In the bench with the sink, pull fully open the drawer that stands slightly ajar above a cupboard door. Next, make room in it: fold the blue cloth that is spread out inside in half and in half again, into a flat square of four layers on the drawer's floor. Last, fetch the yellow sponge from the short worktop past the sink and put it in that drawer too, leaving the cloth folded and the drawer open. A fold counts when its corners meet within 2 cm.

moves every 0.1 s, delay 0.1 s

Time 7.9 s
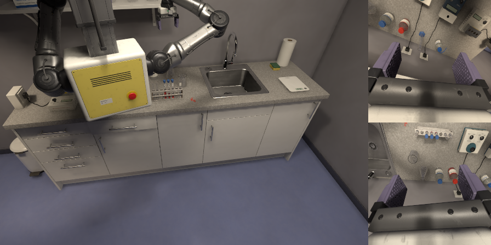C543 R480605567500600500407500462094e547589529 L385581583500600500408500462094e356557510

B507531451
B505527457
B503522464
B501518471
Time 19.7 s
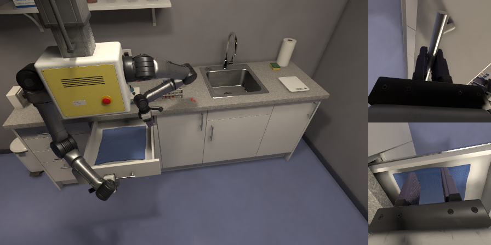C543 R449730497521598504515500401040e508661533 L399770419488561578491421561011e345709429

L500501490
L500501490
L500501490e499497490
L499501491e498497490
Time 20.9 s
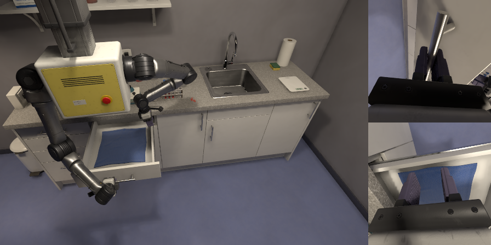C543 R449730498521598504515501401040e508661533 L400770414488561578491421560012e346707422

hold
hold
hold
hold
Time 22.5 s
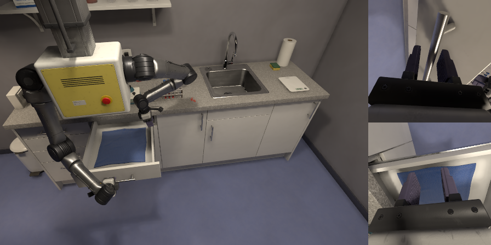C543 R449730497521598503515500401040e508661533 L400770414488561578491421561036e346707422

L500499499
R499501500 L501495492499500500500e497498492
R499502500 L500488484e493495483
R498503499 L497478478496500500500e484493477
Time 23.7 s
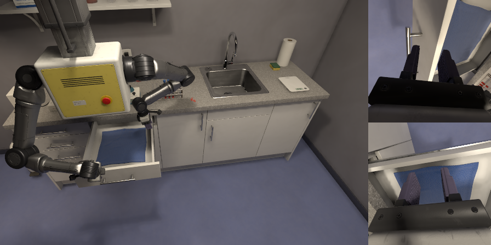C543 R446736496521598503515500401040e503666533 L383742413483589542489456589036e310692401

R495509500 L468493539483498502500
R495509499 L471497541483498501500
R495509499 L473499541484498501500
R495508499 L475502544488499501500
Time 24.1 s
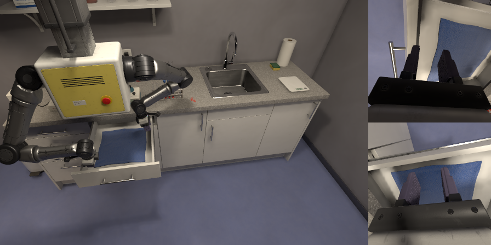C543 R444740496521598503515500401040e501668533 L372740428481596521488476596036e301691406

R496507500 L478504546492499501503e485505530
R496507499 L480506548494499501500e487506532
R497507499 L482507549495499501500
R497506499 L483507548495499500500
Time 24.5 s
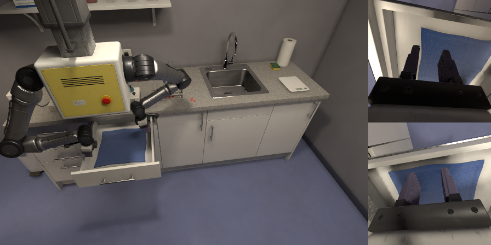C543 R442743495521598504515500401040e499670533 L363742447479597509487488598036e295693418

R497505499 L484507548495500500500
R497504499 L484508548495500500500
R498504500 L484508548495499500500
R499504500 L486507543496499501500
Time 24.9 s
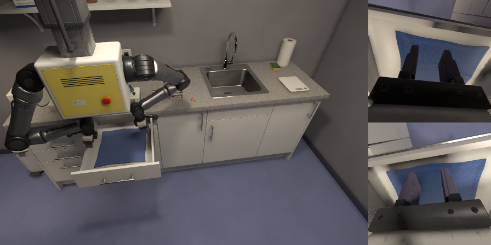C543 R441745495521598504515500401040e497672532 L355745469479598501486496599039e292695433

R499503500 L488505536496500501500
R499502499 L491504525497500500500
R499502499 L494503517
R499501499 L497501509
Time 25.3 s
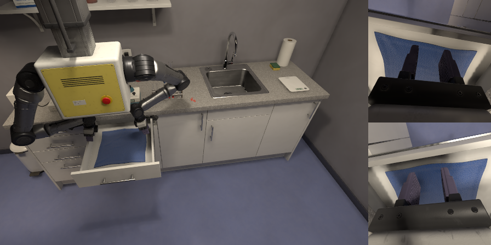C543 R441746495521598504515500401040e497672532 L352747480479598496485501599039e291696439

hold
hold
hold
R495506500499500502500 L505507501500500498500
R488514500499500505500 L511514502500500495500
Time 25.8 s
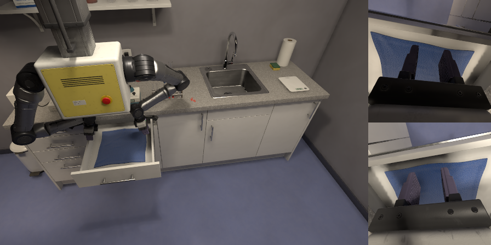C543 R440746495521598503515500401040e496673532 L351747482479598497485500599039e291696441

R480523499499500508500 L519523504501500492500
R474529498498500510500 L524528506502500490500
R474531499498500512500e488513495 L524530506502499489500
R477529500498500511500 L521528506502499489500
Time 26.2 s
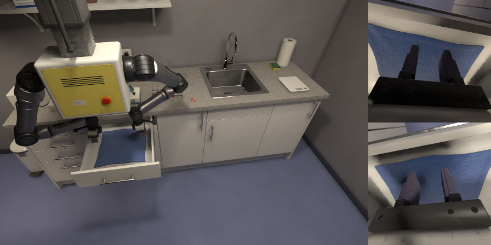C543 R432757495510600501515500401040e492678530 L359757484491600498485501599039e296699441

R484526500499500508500 L515525504502500492500
R489524499 L510523502
R495523499 L504522501
R498522500 L501522501
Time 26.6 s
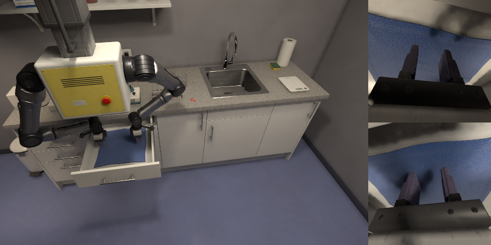C543 R426766494501600500515500401040e489682528 L365766485500600500485500599039e299701441

R499519500 L500519501
R500514500 L500514500
R501508500 L500507500
L500502500
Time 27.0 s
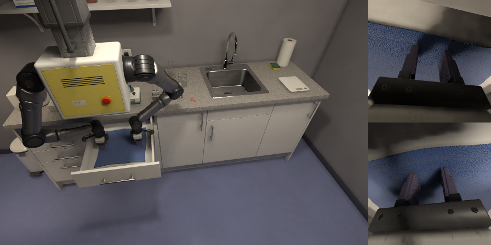C543 R425775494501600500515500401040e487685525 L365775485500600500485500599039e302702441

R500500500
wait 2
R500501500 L500501500
hold
R500501500 L500501500
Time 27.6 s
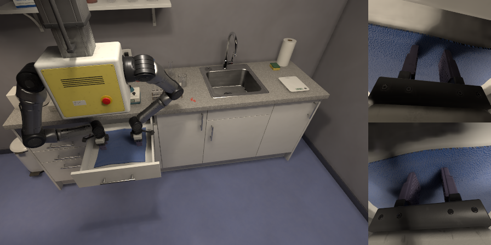C543 R425775494501600500515500401040e487685525 L365775485500600500485500599039e302702441

R500501500 L500501500
R500502500
R500503500500499500490 L500501500500500500490
R500503500500499500490 L500502500500500500490
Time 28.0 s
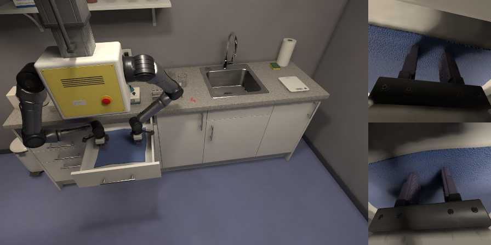C543 R425776494500600500515500401040e486685525 L365775485500600500485500599039e302702441

R500503500500500500490 L500502500500500500490
hold
R500502500500500500490 L500501500500500500490
R501502499500500500490 L500502500500500500490
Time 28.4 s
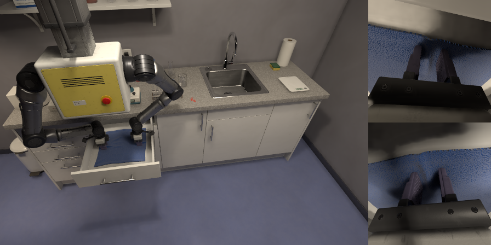C543 R425776495500600500515500401030e486685525 L365776485500600500485500599029e302702441

R501502499500500500490 L500502500500500500490
R501502499499500500490 L500501499500500500490
R501502500499500500491 L500501499500500500490
R500502500500500500494 L500502499500500500490
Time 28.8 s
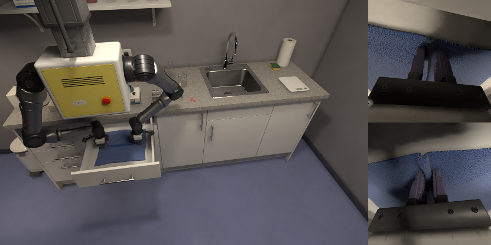C543 R425776494500600499515499401011e487685525 L365776485500600500485500599016e302702441

R500502500500500500494 L500502500500500500492
R501502499500500500495 L500502499500500500495
L499502499
hold
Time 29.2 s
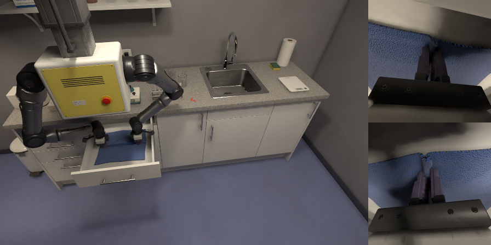C543 R425776495500600499515499401009e487685525 L365775485500600500485500599007e302702441

R500503500
hold
L499502499
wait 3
R501502499
hold
hold
R500503500 L499501499
hold
L499502499
R501502500
hold
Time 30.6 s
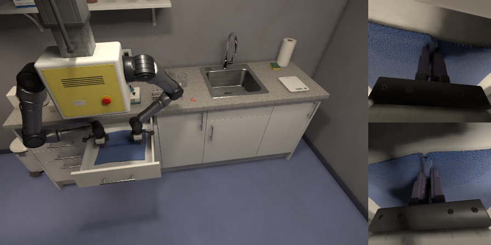C543 R425776494500600499515500401009e487685525 L365775485500600500485500599006e302702441

hold
R500503499
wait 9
L499501500
hold
L499502500
R501502500
hold
hold
R500503500
hold
hold
hold
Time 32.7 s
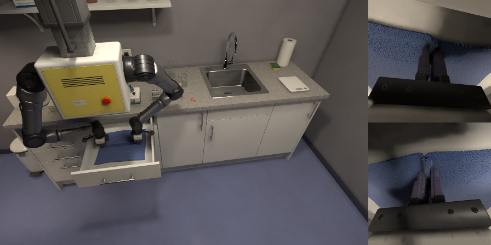C543 R425776494500600499515499401009e487685525 L365775485500600500485500599006e302702441

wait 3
R501493501 L499492501
R500483502 L499482502
R500470504 L499469504500500500490
R499460505 L499460505
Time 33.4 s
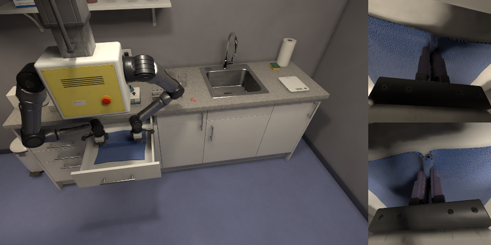C543 R425769495500600499515500401009e489683527 L365768486500600500485500599006e300701441

R499454506e509481514 L500455506
R500453506e508480515 L500454506
R500453506e507480514 L500454506
R500454505e506481512 L500453506
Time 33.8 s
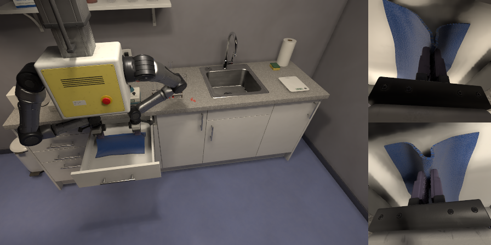C543 R425750497500600500515500401009e493675532 L365750488500600500485500599005e297700443

R500454504e505482512 L500454505
R500460503501501499500e503486510 L500461502499500500500
R501485494 L501487494
R502514484500500500500 L503514485
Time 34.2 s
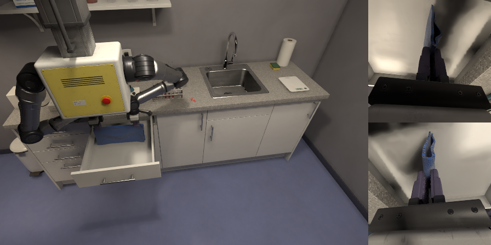C543 R425735499500600500515500401009e495670536 L365735490500600500485500599005e296700446

R503530475 L504530476
R504532474 L504532473
R505531474 L504531473
R505531472 L504531472
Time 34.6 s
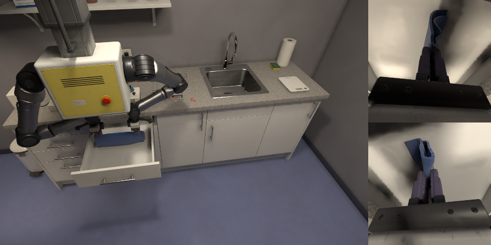C543 R427748488500600500515500401009e493678529 L367748479500600499485500599005e296699438

R505531470e493521482 L504530471
R504530470e492520482 L504530471
R504529472 L504529471
R504527471 L505528471
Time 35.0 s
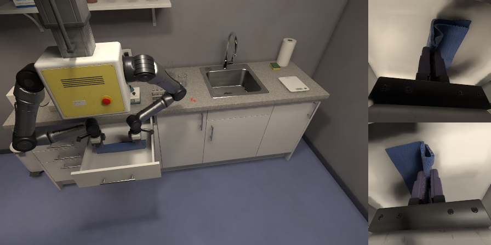C543 R428761476500600500515500401009e491687521 L368760467500600500485500599005e297698430

R505524472 L505524472
R504520474e500515476 L504520474
R504517476e504514472 L503516475
R504515476e504512474 L504514476
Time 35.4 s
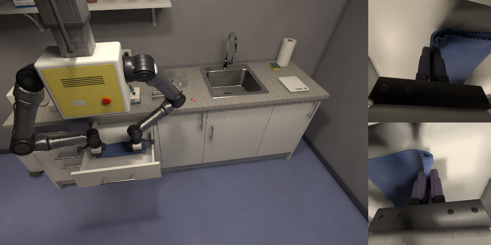C543 R430769466500600500515500401009e490692513 L370769457500600500485500599005e299698426

R504512479 L504512479
R503508485 L502508485
R501504493 L501504493
hold
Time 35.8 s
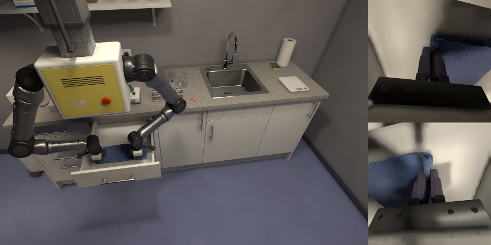C543 R431773458500600500515500401009e491696505 L371773449500600500485500599005e300697421

L500500500
hold
R500500499500500500540 L500500500500500500540
R500500499500500500540 L500500500500500500540
R500500500500500500540 L500500500500500500540
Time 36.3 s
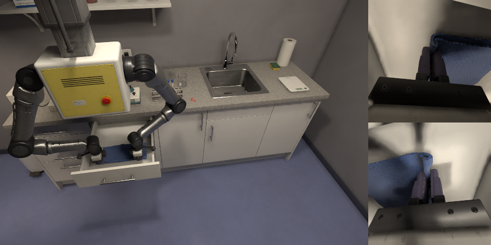C543 R431773458500600500515500401009e491696504 L371773449500600500485500599005e300697421

R500500500500500500540 L500500500500500500540
R500500500500500500534 L500500500500500500540
L500500500500500500540
L500500500500500500533
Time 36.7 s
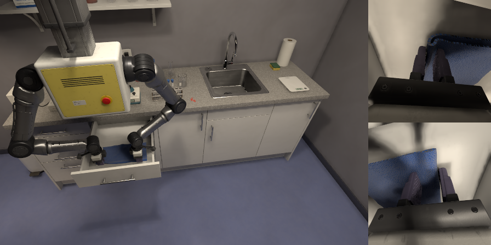C543 R431773458500600500515500401039e491696504 L371773449500600500485500599021e300697421

hold
hold
hold
R500499500 L500499500
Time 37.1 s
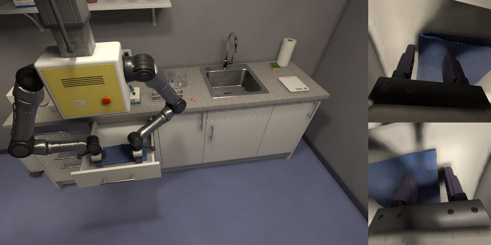C543 R431773458500600500515500401050e491696504 L371773449500600500485500599050e300697421

R500492500 L500492500
R501483501 L499483501
R502471505500500499500 L496472504500500501500
R505464512500500497500e508490514 L491465509500500503500
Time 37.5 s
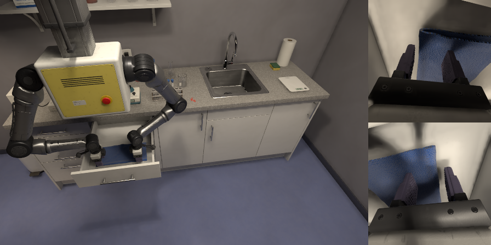C543 R432769458500600500515500401050e492696505 L371768450500600500485500599050e299697421

R511466523501500492500e506487520 L483467517499500507500
R517473532502500488500e506485522 L475473525498500511500
R518479533502500488500e506484519 L474479527498500512500
R515484529502500490500 L477484523499500511500
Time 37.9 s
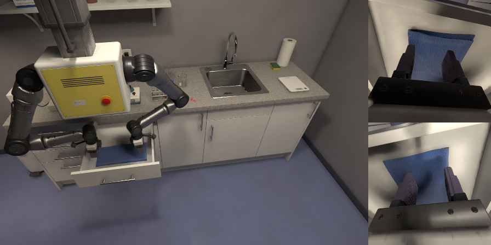C543 R437755470514599502515500401050e496689514 L362754458487599498485500599050e295696425

R511488520501500492500 L483490516499500508500
R507492514501500494500 L488493511499500505500
R504496507 L494496506
L498499502500500501500
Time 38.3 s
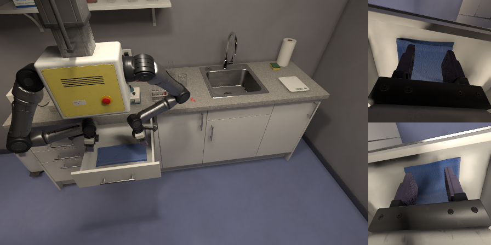C543 R441751476522598503515500401050e497686517 L357751463479598497485500599050e294696428

L500500499500500501500
hold
hold
R497501500500503500500 L494495501
